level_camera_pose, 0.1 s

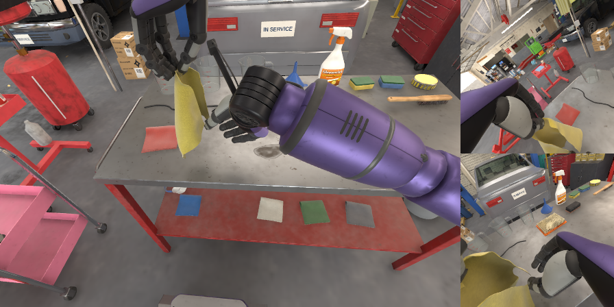R -73 464 550, -67 67 32, 66 35 66, 28, tips 26 55 217, 37 109 219, 7 111 219, -22 111 213, -48 115 191. L -148 257 542, -17 98 5, 95 17 -26, 0, tips 26 -73 215, 37 -97 219, 7 -95 218, -22 -92 213, -49 -96 191. Camera 1506, -5 75 66, 100 6 0
R482616388433567532566535566028t500500500i500500500m500500500r500500500l500500500 L463564386483598505595517474000t500500500i500500500m500500500r500500500l500500500

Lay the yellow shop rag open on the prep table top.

R480615390433566533567535566030t500499501i500501500 Lt503484494i499512496m500504498
